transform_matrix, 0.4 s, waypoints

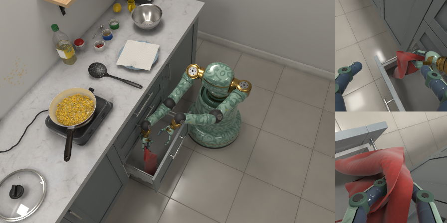R 682 -244 567, 59 25 -77, 80 -35 50, 0, tips 0 -3 98, 0 5 98. L 645 -134 760, 62 -36 -69, -50 -87 0, 60, tips 0 36 96, 0 -35 97. Camera 1258 266 2193, -47 -27 -84, -45 89 -3
right matrix: 0.143 0.797 0.587 0.682 0.905 -0.346 0.249 -0.244 0.401 0.495 -0.770 0.567; gripper: 0.000; thumb: 0.000 -0.003 0.098; index: 0.000 0.005 0.098
left matrix: 0.601 -0.500 0.624 0.645 -0.345 -0.866 -0.362 -0.134 0.721 0.003 -0.693 0.760; gripper: 0.060; thumb: 0.000 0.036 0.096; index: 0.000 -0.035 0.097

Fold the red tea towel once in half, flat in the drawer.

right matrix: 0.141 0.784 0.605 0.691 0.897 -0.359 0.257 -0.243 0.419 0.506 -0.754 0.575; thumb: 0.000 0.020 0.082; index: 0.000 -0.026 0.075
